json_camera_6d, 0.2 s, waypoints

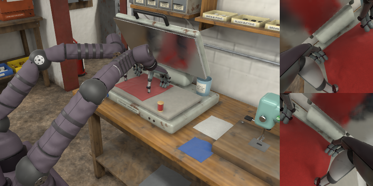R 83 -29 1339, 0 87 48, 73 -33 60, 80, tips 15 -6 140, 21 90 141, 4 89 140, -12 90 136, -28 93 121. L -44 -96 1457, 0 87 49, -73 34 -60, 80, tips 15 6 139, 21 -89 141, 4 -89 141, -12 -90 136, -27 -93 121. Camera 1498, 0 -87 -49
{"right": {"position": [0.083, -0.029, 1.339], "rotation": [-0.688, -0.351, 0.635, 0.726, -0.333, 0.602], "gripper": 0.080, "thumb": [0.015, -0.006, 0.140], "index": [0.021, 0.090, 0.141], "middle": [0.004, 0.089, 0.140], "ring": [-0.012, 0.090, 0.136], "little": [-0.028, 0.093, 0.121]}, "left": {"position": [-0.044, -0.096, 1.457], "rotation": [0.686, 0.357, -0.634, -0.727, 0.338, -0.597], "gripper": 0.080, "thumb": [0.015, 0.006, 0.139], "index": [0.021, -0.089, 0.141], "middle": [0.004, -0.089, 0.141], "ring": [-0.012, -0.090, 0.136], "little": [-0.027, -0.093, 0.121]}}

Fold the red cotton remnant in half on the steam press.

{"right": {"position": [0.084, -0.025, 1.343], "rotation": [-0.688, -0.353, 0.634, 0.726, -0.335, 0.601], "gripper": 0.080, "thumb": [0.015, -0.005, 0.139], "index": [0.021, 0.090, 0.141], "middle": [0.004, 0.090, 0.141], "ring": [-0.013, 0.090, 0.136], "little": [-0.028, 0.093, 0.121]}, "left": {"position": [-0.043, -0.092, 1.459], "rotation": [0.686, 0.356, -0.634, -0.727, 0.339, -0.597], "gripper": 0.080, "thumb": [0.015, 0.006, 0.139], "index": [0.021, -0.090, 0.141], "middle": [0.004, -0.089, 0.141], "ring": [-0.012, -0.090, 0.136], "little": [-0.028, -0.093, 0.121]}}
